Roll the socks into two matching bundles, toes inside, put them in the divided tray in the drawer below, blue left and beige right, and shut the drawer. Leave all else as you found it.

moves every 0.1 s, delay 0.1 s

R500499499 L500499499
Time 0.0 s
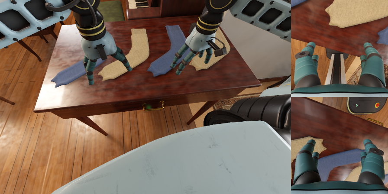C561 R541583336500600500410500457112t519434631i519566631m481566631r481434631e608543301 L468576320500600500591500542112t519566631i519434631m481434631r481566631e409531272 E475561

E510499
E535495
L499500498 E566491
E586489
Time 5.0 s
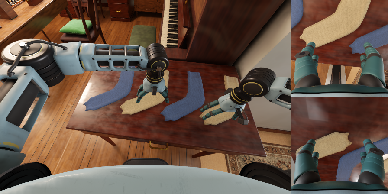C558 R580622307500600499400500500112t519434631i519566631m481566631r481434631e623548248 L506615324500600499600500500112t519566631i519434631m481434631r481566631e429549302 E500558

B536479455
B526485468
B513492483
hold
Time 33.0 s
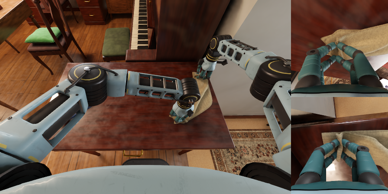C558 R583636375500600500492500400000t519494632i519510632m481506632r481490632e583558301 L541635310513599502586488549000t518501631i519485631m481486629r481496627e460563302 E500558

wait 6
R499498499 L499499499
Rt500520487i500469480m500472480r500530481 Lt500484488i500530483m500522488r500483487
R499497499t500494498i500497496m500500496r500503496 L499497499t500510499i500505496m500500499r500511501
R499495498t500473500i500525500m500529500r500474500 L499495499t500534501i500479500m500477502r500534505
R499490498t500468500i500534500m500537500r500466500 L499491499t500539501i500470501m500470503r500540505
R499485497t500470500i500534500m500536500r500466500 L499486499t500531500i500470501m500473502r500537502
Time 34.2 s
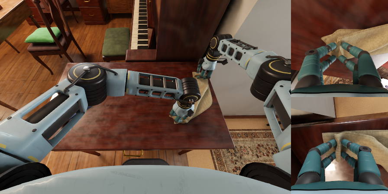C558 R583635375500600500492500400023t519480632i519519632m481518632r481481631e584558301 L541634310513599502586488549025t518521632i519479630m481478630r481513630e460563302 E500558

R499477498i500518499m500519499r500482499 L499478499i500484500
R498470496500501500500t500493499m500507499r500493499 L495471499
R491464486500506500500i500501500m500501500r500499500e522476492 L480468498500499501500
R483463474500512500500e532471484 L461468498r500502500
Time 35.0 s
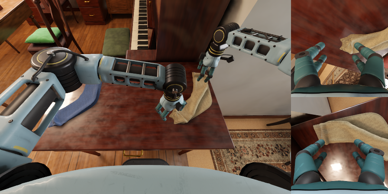C558 R574618362501600501473501404070t519457631i519543631m481543631r481457631e599546293 L523618310512599503585488551070t518543631i519457631m481457631r481543631e443555307 E500558

R467494449499521501500 L436494497499498503500
R465497448499521501500e514493485 L435497496
R464499447498521501500 L434499496499499503500
R464500446498521501500 L433500496499499503500
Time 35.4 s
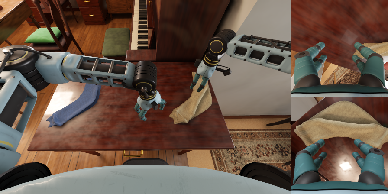C558 R563616345501600502449502414070t519457631i519543631m481543631r481457631e607543285 L501616309510599503585490552070t518543631i519457631m481457631r481543631e422552305 E500558

R465502447498521501500 L433500497
R466504447499521501500 L433501497499499503500
R466506448499521501500 L434501496
R466508449499521501500e495501505 L434500496499498502500
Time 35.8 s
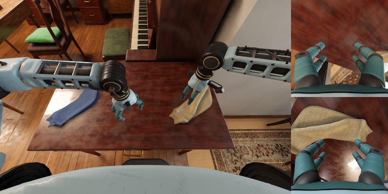C558 R551616327500600502429501429070t519457631i519543631m481543631r481457631e610542282 L478615308508600502584492554070t518543631i519457631m481457631r481543631e401550296 E500558

R468515451498520500500 L434500496499498502500
R471521455498518500500 L434501497499498503500
R480518469499512501500 L434501497
R490509484 L434501497499499503500
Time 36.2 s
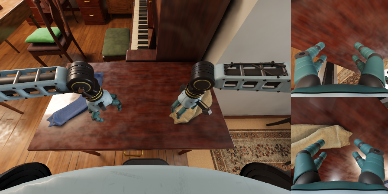C558 R540622311501600501415501448070t519457631i519543631m481543631r481457631e609543285 L456616308507600502583493555070t518543631i519457631m481457631r481543631e384549280 E500558

L434500496
L435500496499498503500
R501500499499500500500 L435500496
L434502496499498503500
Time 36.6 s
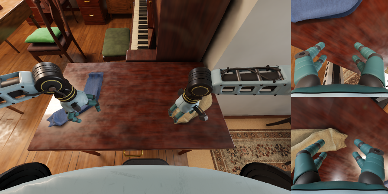C558 R539623309500600501413500450070t519457631i519543631m481543631r481457631e608545286 L433616307505600502582495557070t518543631i519457631m481457631r481543631e374549259 E500558

L434504496
R500500499 L435506496499499503500
L436508496e500500466
L436510497499498503500e501501472
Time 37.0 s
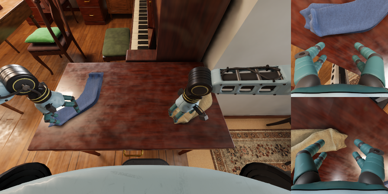C558 R539623309500600500413500450070t519457631i519543631m481543631r481457631e608545286 L410617306503600501582497558070t518543631i519457631m481457631r481543631e371548242 E500558

L437514497e502502478
L441517497e501501485
L459514497500499502500
L479508497
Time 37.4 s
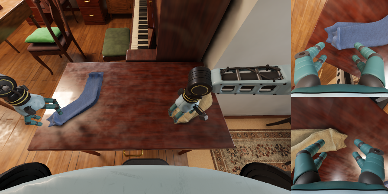C558 R539623309500600500413500450070t519457631i519543631m481543631r481457631e608545286 L389622306502600500581499559070t518543631i519457631m481457631r481543631e371548234 E500558

hold
hold
hold
hold
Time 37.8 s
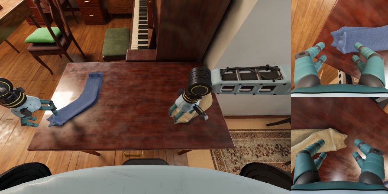C558 R539623309500600500413500450070t519457631i519543631m481543631r481457631e608545286 L386623305500600500580500560070t518543631i519457631m481457631r481543631e371548233 E500558

hold
L501499500
R502500500 L502499500
hold
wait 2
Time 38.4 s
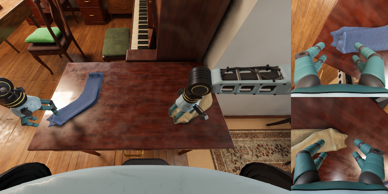C558 R539623309500600500413500450070t519457631i519543631m481543631r481457631e608545286 L386623305500600500580500560070t518543631i519457631m481457631r481543631e371548233 E500558

L501499499
hold
R500506499t500505500i500496500m500496500r500505500 L500506499t500495500i500505500m500505500r500495500
R498518500 L499518499500499500500
R497527501t500505500i500496500m500496500 L498527499t500495500m500505500r500495500
R498530503t500505500i500496500m500496500r500505500 L498529500500498500500t500495500i500505500m500505500r500495500
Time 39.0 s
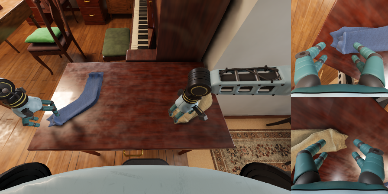C558 R539625310500600500413500450064t519460631i519541631m481541631r481460631e607546286 L386625306500600500580500560064t518540631i519460631m481460631r481540631e371548234 E500558

R500527503t500505500i500496500m500496500r500505500 L499526501t500495500i500505500m500505500r500495500
R502521502t500505500i500495500m500495500r500505500e496505504 L502521501t500495500i500505500m500505500r500495500
R504514501t500505500i500495500m500495500r500505500e497504502 L504514502t500495500i500505500m500505500r500495500
R505507502t500505500i500495500m500495500r500505500e500500500 L504506502t500495500i500505500m500505500r500495500
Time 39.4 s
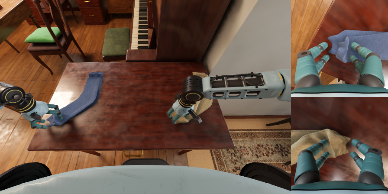C558 R539635310500600499413500450054t519466631i519536631m481537631r481465631e605550289 L386635306501600499579500561053t518534631i519465631m481465631r481535631e371549238 E500558

R505503501t500505500i500495500m500495500r500505500 L504502502t500495500i500505500m500505500r500495500
R505502502t500505500i500495500m500495500r500505500 L504502502t500495500i500505500m500505500r500495500
R505502502t500505500i500494500m500495500r500505500 L504501502t500495500i500505500m500505500r500495500
R505502501t500505500i500494499m500494499r500505500 L504501502t500496500i500505500m500505500r500495500
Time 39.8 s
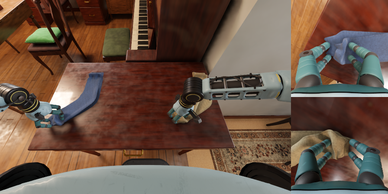C558 R540637312501600500413501450043t519472631i519531632m481531632r481471631e605550289 L387637307501600500579499561041t518528631i519470631m481470631r481529631e371549240 E500558

R504502501t500505500i500494499m500494499r500504500 L504501502t500496500i500506500m500505500r500496500
R504502501t500504501i500494500m500494500r500504501 L504501502t500496500i500506500m500505500r500496500
R505501501t500504500m500495500r500504500 L504501502t500496501i500506500m500505500r500496501
R505501502t500505500i500495500m500495500r500504500 L504501502t500496501i500506500m500505500r500496501
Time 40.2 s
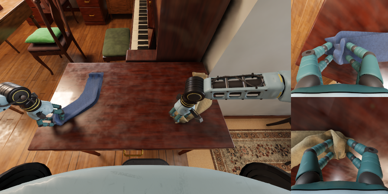C558 R541637313501600500413501450030t519478631i519525631m481525631r481477631e606550288 L388637308501600500579499561030t518522630i519476631m481476631r481523630e371549241 E500558

R505502502t500505500i500495500m500495500r500504500 L504501502t500496501i500506500m500505500r500496501
R504502502t500504500i500495500m500495500r500503501 L504502502t500496500i500506500m500505500r500496500
R504501501t500504500i500495500m500495500r500503501 L504502502t500495500i500506500m500505500r500496500
R504501501t500504501i500495500m500495500r500503501 L504502502t500496500i500506500m500505500r500496500
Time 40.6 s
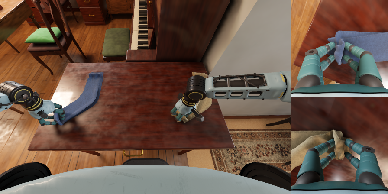C558 R543637314500600500413500450019t518485631i519519631m481520631r481483630e607550287 L389637309501600500579499561017t518516631i519483631m481481631r481517631e371549242 E500558

R504502501i500495500m500495500r500503501 Lt500496501i500506500m500505500r500496501
Rt500504501i500495500m500495500r500503501 L502501500t500496501i500506500m500505500r500497501
R503496501499500502500t500505500i500495500m500495500r500503501 L502496501499500502500t500496501i500506500m500505500r500497501
R505487502498500505500t500505500i500494500m500495500r500504501 L505487503497500505500t500495500i500507499m500505500r500496500
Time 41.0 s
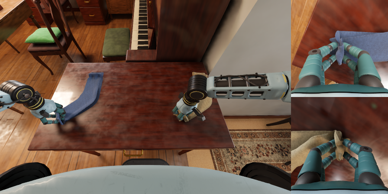C558 R544637314500600500413500450009t518490631i519514631m481515631r481488631e607549287 L390637310500600500579499561006t518511631i519488632m481486631r481512631e371549243 E500558

R509481504495500509500t500505500i500494500m500495500r500504501 L509481506494500508500t500494500i500508499m500505500r500495500
R515479507493500512500t500506500i500494500m500494500r500506500 L513478509492499511500t500493499i500508499m500505500r500495500
R519484509492500514500t500507500i500492499m500494500r500506500 L517483511490499513500t500498499i500504499m500506500r500494500
R522490511491500516500t500503499i500495498m500494499r500507499 L520489514488500514500i500504497m500507499r500493499
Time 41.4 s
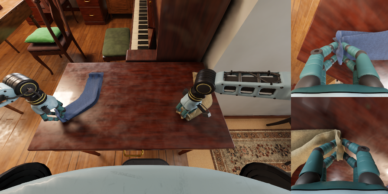C558 R547632315492600495414490450003t518493632i519512633m481510632r481491632e612548281 L393632312493600495579509561003t518509633i519489634m481490632r481509632e372549248 E500558

R523496513490500517500m500492499r500508499 L522496516487500515500m500508499r500492499
R525501514490500517500t500504498i500493497m500495498r500505498 L523501517487500516500t500492497i500513495m500511495r500491496e522503560
R526507515491500517500t500514494i500479491m500482491r500518491 L523507517488500516500t500483492i500526487m500525486r500477487
R527513514491501516500t500523488i500467481m500469481r500531480 L524511518489500516500t500475486i500537476m500536475r500466476
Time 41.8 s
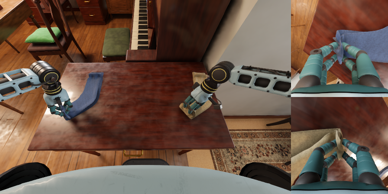C558 R554629319473595483418468453003t518494632i519512633m481510633r481492633e616549275 L399630317476595480575532558003t518509632i519489633m481490634r481508633e376551266 E500558

R522513511493501513500t500528482i500458471m500461471r500538470 L520512514491501513500t500473483i500541470m500540470r500463471
R513508506496500508500 L513508508r500463472
R505503502
hold
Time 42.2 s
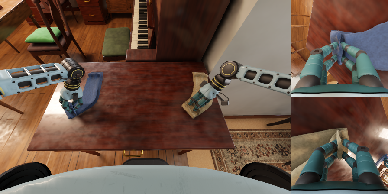C558 R561633323457587475424450457000t519496632i519512633m481509633r481494633e615553274 L406633321461587469569550553001t518507631i519490633m481490633r481507632e386553281 E500558

hold
hold
hold
hold
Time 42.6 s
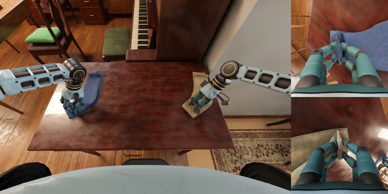C558 R561633323457587475425450457000t519496632i519512633m481509633r481494633e616553275 L406633322460587469568550553001t518507631i519490633m481490633r481507632e386553282 E500558

hold
R500498499t500521487i500465477m500468478r500531478 L500498499t500480488i500534477m500533477r500470479
R500496499t500496497i500491493m500494494r500505494 L500496499t500503498i500508494m500507493r500496495
R500493499t500470500i500521499m500524499r500473499 L500493499t500527501i500477499m500476499r500527500
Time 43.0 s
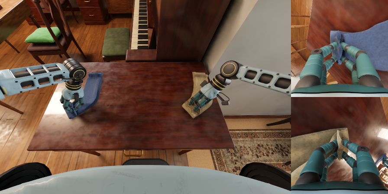C558 R561633323457587475425450457001t519495632i519512633m481509632r481493632e616553275 L406633322461587469569550553001t518508631i519490633m481490633r481507632e386553282 E500558

R500490499501500499500t500464500i500532499m500533499r500464499 L500490499501500499500t500532501i500467499m500467499r500536500
R500482499504500494500t500467499i500535499m500535499r500462499e503488497 L500483499505499494500t500531499i500464499m500465499r500537499
R499476498507500487500t500484499i500520499m500520499r500479499 L499476499509500488500t500516499i500480499m500480499r500520499
R497474497510500483500i500507499m500508499r500492499 L498475497512500484500t500506499i500492499m500492499r500507499
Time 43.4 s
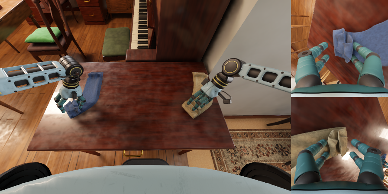C558 R561628323460589477423454456065t519459631i519540631m481539631r481460631e616551273 L406628322464589472570545555064t518541631i519461631m481460632r481540632e384552280 E500558

R495478496511500481500r500499500 L495478495513500483500m500499500
R493483496511500480500t500501500 L494483495514500482500
R492488495511500480500 L493488494514500482500
R491492495511500481500 L492492493513500482500
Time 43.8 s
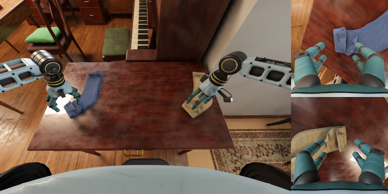C558 R560621323482598490415480451071t519457631i519543631m481543631r481457631e618546272 L405621321484598488577520560070t518543631i519457631m481457631r481543631e376549267 E500558

R490495494511500481500 L490495492513499482500
R489497493511500481500 L489497491514499482500
R488498492511500480500 L489498491514500482500
R488499492511500480500 L490498491514500482500
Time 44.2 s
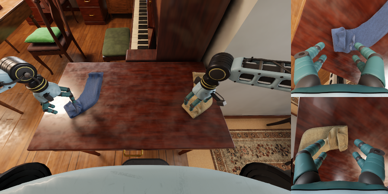C558 R557620321506600503413507451070t519457631i519543631m481544631r481457631e615543277 L402620319505600504579493561070t518543631i519457631m481457631r481543631e371548250 E500558

R488499492511500481500e476491529 L490499491514500482500
R489499492511500481500 L490499491514500482500
R490499493511499482500 L490499491513500484500
R493499495508499487500 L493499494509499489500
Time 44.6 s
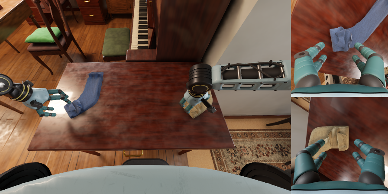C558 R554619319529594516418533453070t519457631i519543631m481544631r481457631e607541286 L399620317527594520575467558070t518543631i519457631m481457631r481543631e371548234 E500558

L496499497505499494500
hold
hold
hold
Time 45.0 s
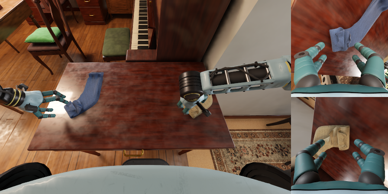C558 R553619319537590521422543455070t519457631i519543631m481544631r481457631e602541292 L398619316534590526571457556070t518543631i519457631m481457631r481543631e372548228 E500558

R503512500t500505500i500495500m500494500r500505500 L503511503500499500500t500495500i500505500m500505500r500495500
R505524501500499500500 L504523507500498500500
R506531501500498500500t500505500i500495500r500505500 L506530510500497500500t500495500i500505500r500495500
R506530501t500505500i500495500m500495500r500505500 L506529511500496501500t500495500i500505500m500505500r500495500
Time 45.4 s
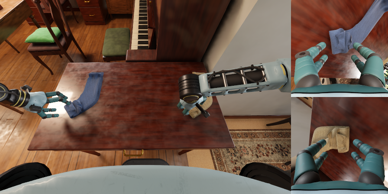C558 R553624319537590521422543454062t519461631i519540631m481539631r481460631e601542292 L399624318533590527570457557063t518539631i519460631m481460631r481540631e371548231 E500558

R505525500500498501500t500505500i500495500m500495500r500505500 L504524507t500495500i500505500m500505500r500495500
R503520499t500505500i500495500m500495500r500505500 L502519502t500495500i500505500m500505500r500495500
R501513499t500505500i500495500m500495500r500505500 L500512499t500495500i500505500m500505500r500495500
Rt500505500i500495500m500495500r500505500 Lt500495500i500505500m500505500r500495500
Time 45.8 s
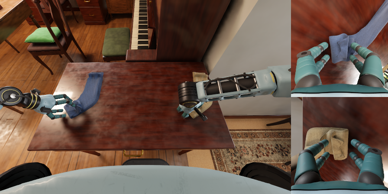C558 R555633319536591522423542453052t519467631i519535631m481534631r481465631e601547292 L400633320532591527569458559052t518534631i519465631m481465631r481534631e371549237 E500558

R500503499t500505500i500495500m500495500r500505500 L501503499t500495500i500505500m500505500r500495500
Rt500505500i500495500m500495500r500505500 L501502499t500495500i500505500m500505500r500495500
R500502499t500505500i500495500m500495500r500505500 L501502499t500495500i500505500m500505500r500495500
R500502499t500505500i500495500m500496500r500505500 L501502499t500495500i500505500m500505500r500495500
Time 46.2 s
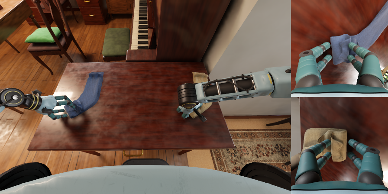C558 R554634320536591522423542452040t519473631i519529631m481529631r481471631e600548293 L400634320532591527569458559040t518528631i519471631m481471631r481529631e371549238 E500558

R500502499t500505500i500495500m500496500r500505500 L500502499t500495500i500505500m500505500r500495500
R501502499t500505500i500495500m500496500r500505500 L500502499t500495500i500505500m500505500r500495500
R501502499t500505500i500496500m500496500r500505500 Lt500495500i500504500m500505500r500495500
R501502499t500505500i500496500m500496500r500505500 L501502499t500495500i500504500m500505500r500495500
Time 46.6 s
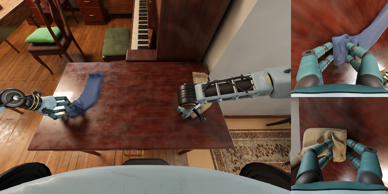C558 R554635319536591522423542452028t519479631i519523631m481524631r481476631e600548293 L399635320532591528569458559028t518522631i519477631m481478631r481524631e371549238 E500558

R500502499t500505500i500496500m500496500r500505500 L501502499t500495500i500504500m500504500r500495500
R500503499t500505500i500496500m500496500r500505500 L501502499t500495500i500504500m500504500r500495500
Rt500505500i500496501m500497501r500505500 L501502499t500495500i500504501m500504501r500495500
R501501500t500505500i500496501m500497501r500505500 Lt500495500i500503501m500504501r500495500
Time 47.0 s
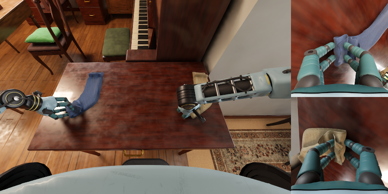C558 R554636319536591522423542452017t519485631i519518631m481518630r481482631e600548293 L399636320532591528569458559017t518516631i519482630m481483631r481518631e371549238 E500558

R503495500496500506500t500505500i500496501m500497501r500505500 Lt500495500i500503501m500504501r500495500
R504489501492501513500t500506500i500495500m500496500r500505500 L501500500499500500500t500495500i500504500m500505500r500494500
R507484503490501517500t500506500i500494500m500495500r500505500 L503494500495501505500t500494500i500504500m500505500r500494500
R509483504489501519500t500506500i500494500m500495500r500505500 L504487500490501511500t500494500i500505501m500506500r500494500
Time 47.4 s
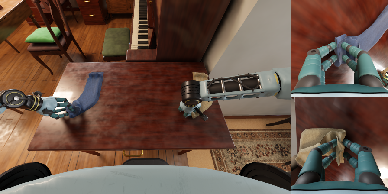C558 R555634319528595516419532451007t519491632i519514632m481515631r481487631e603547291 L400636320532591527569459559008t518511632i519487631m481488631r481513632e371549238 E500558

R512485506489501520500t500507499i500493499m500495500r500505500 L507483502487501516500t500494499i500505500m500506499r500493499
R515487509489501520500t500508499i500492499m500495500r500505500 L509483505486501518500t500493499i500506499m500506499r500493499
R519490511489501520500t500503499i500496499m500494500r500506500 L512484508486501518500t500493499i500508499m500507499r500492499
R522492512489501520500i500495498m500493499r500507499 L515486510486502518500t500498499i500503499r500492499
